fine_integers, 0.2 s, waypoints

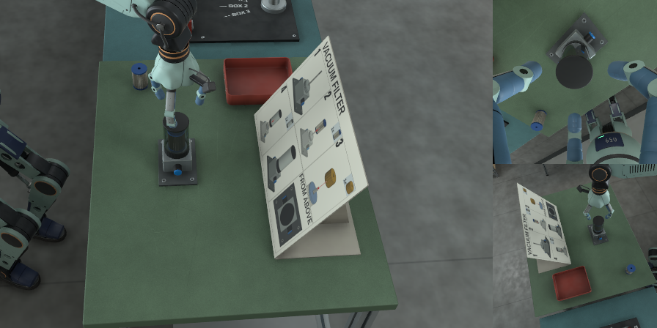R 588 -41 209, 2 2 -100, -79 -61 -2, 80, tips 0 -48 147, 42 24 146, -42 24 146. Camera 925 -907 1201, -12 60 -79, 96 28 6
58826,-4139,20853,-27980,13763,-88,7991,0,-4808,14670,4166,2362,14619,-4165,2365,14619

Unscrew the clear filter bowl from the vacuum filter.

59252,-3854,20253,-27940,14202,83,8056,0,-4812,14729,4201,2376,14621,-4201,2375,14621
